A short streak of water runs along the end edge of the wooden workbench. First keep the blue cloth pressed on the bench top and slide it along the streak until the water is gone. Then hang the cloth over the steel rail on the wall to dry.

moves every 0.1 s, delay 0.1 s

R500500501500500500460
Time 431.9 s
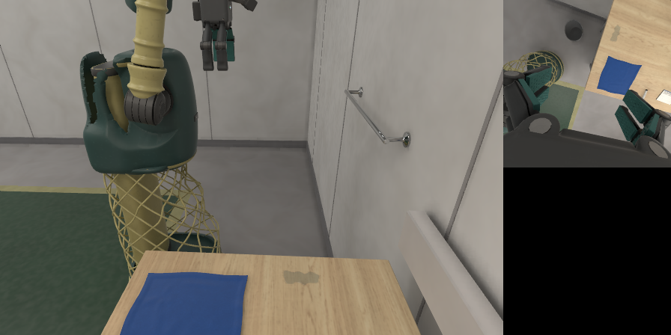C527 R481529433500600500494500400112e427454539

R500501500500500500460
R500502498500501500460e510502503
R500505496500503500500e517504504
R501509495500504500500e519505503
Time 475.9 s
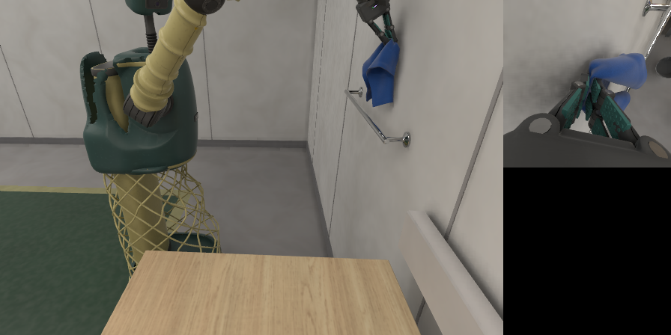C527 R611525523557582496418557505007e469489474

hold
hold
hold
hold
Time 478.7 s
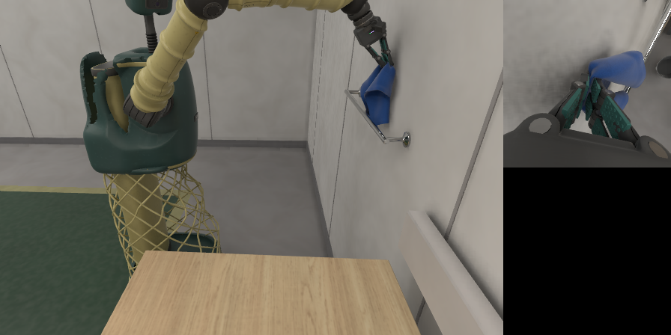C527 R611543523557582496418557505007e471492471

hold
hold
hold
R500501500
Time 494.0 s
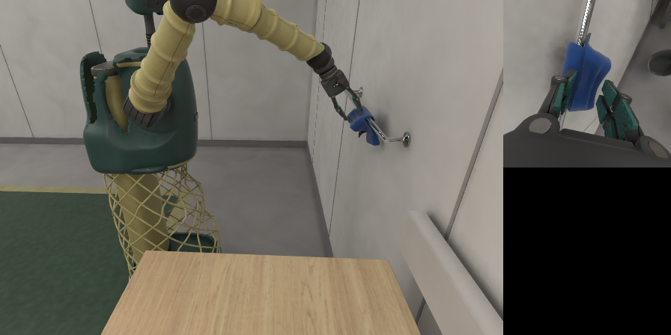C527 R588585525557582496418557505047e464493462

R499507501
R499508501
R498510501
R498511501e503504498
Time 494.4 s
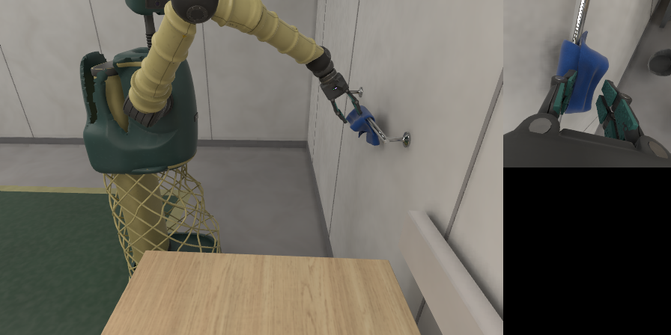C527 R587589525557582496418557505047e465493463

R498511500
R498510500
R499508500
R499505501
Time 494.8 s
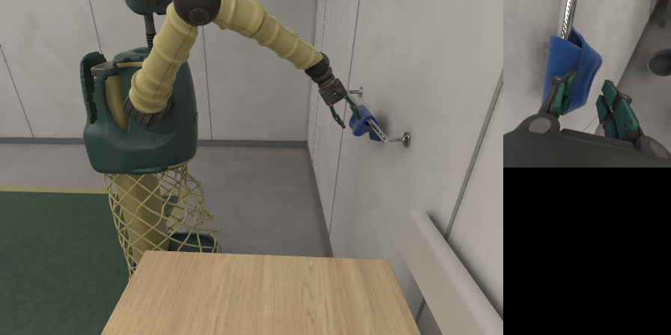C527 R587593525557582496418557505047e466495462

R499503501
hold
hold
hold
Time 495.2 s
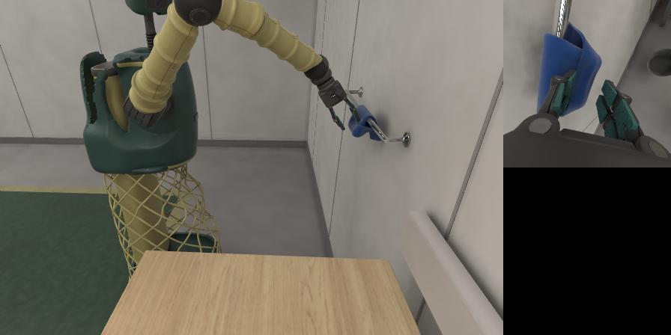C527 R587594525557582496418557505047e467495463

hold
hold
hold
hold
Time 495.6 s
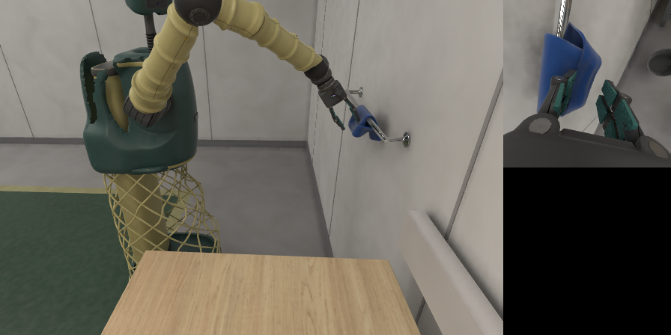C527 R587594525557582496418557505047e467495463

hold
hold
hold
R500497501
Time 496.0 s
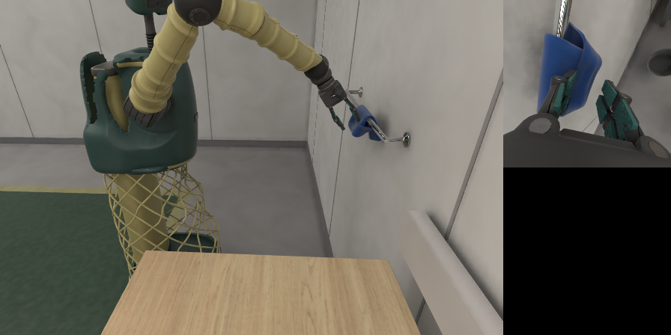C527 R587594525557582496418557505047e467495463

R500495500
R500493500
R500493501
R500493501
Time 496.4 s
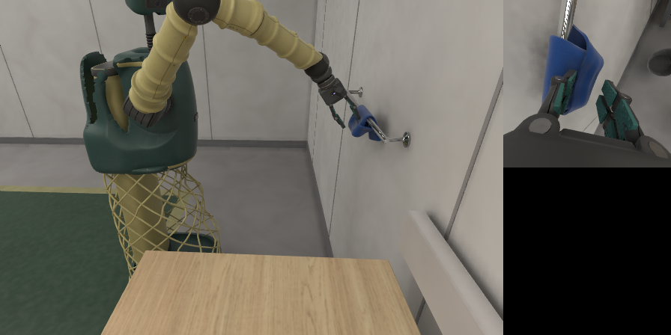C527 R587591525557582496418557505047e466494463

R499493500
R499492500
R498491500
R497490501e496499497
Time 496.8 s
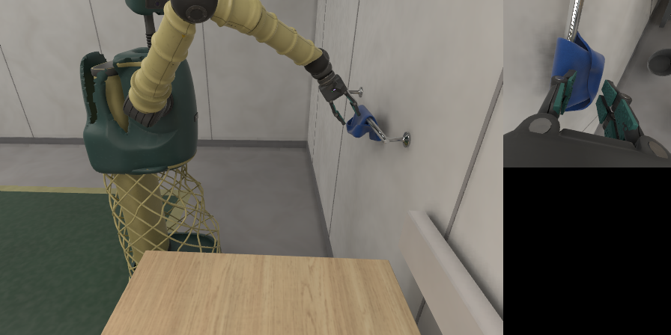C527 R586588525557582496418557505047e464493462

R496490501e495499496
R496490501e494498497
R495489501
R494489501
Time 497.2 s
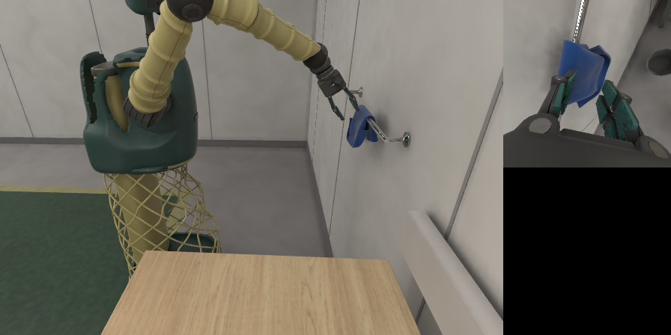C527 R584584525557582496418557505047e461492461

R493489501
R492489500
R491490501
R494494501
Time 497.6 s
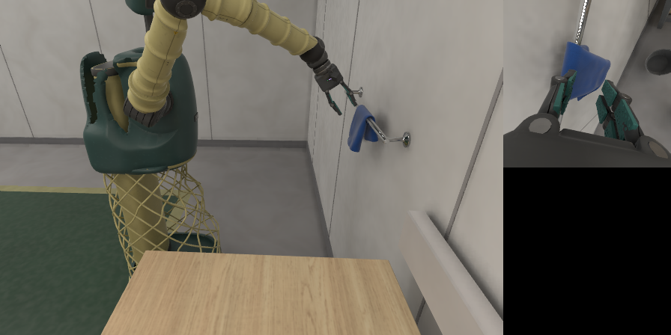C527 R581579525557582496418557505047e457490460

hold
hold
hold
hold
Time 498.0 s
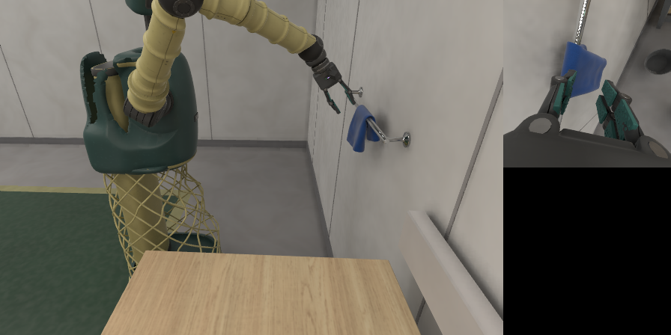C527 R581579525557582496418557505047e457490460

hold
hold
hold
hold
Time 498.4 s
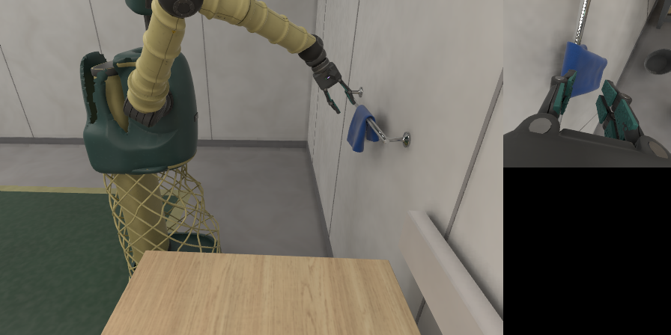C527 R581578525557582496418557505047e457490460

hold
R498498500500500500540
R495495500500500500540
R490491500500500500540e491499494
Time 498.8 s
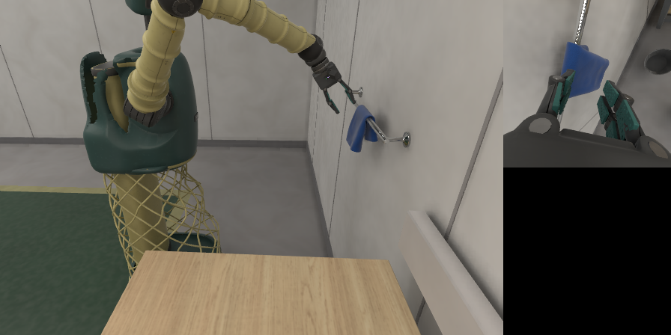C527 R580578525557582496418557505073e456489460

R486488499500500500540e487498492
R482486498e483496492
R479484498e480496491
R477482499e478496491
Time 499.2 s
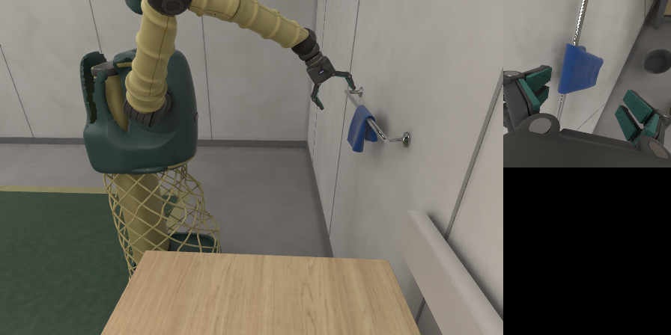C527 R572571524557582497418557505112e449488456

R476482499e478495492
R477483499e479496492
R479484499e480498492
R482485499e483499493
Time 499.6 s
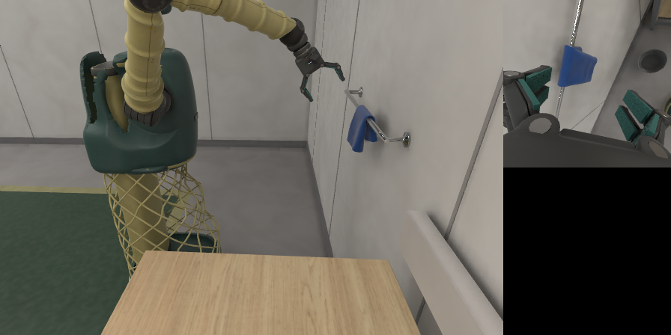C527 R562564524557582497418558505112e439487452

R485488499
R490492499
R494495500
hold
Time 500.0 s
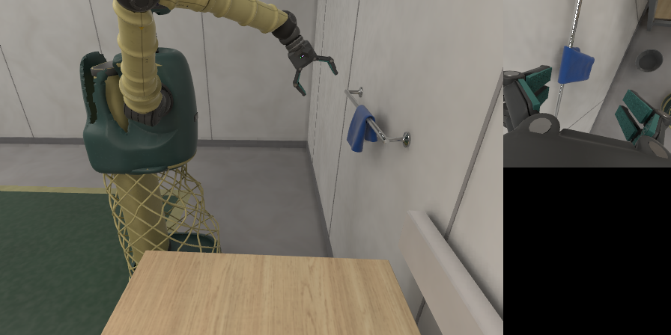C527 R557560523557582497418557505112e434486450

hold
R500500500
hold
hold
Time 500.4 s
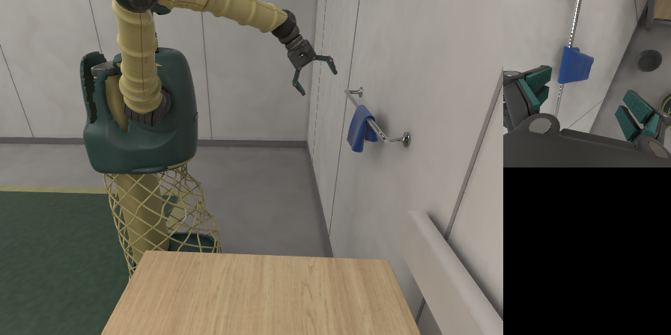C527 R557560523557582497418557505112e434486450

hold
hold
hold
hold
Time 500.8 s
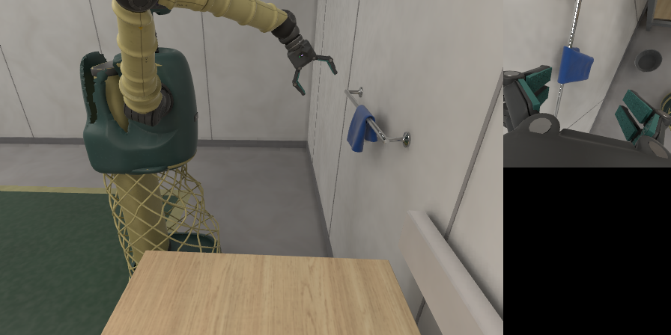C527 R557560523557582497418557505112e434486450

hold
hold
hold
hold
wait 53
done
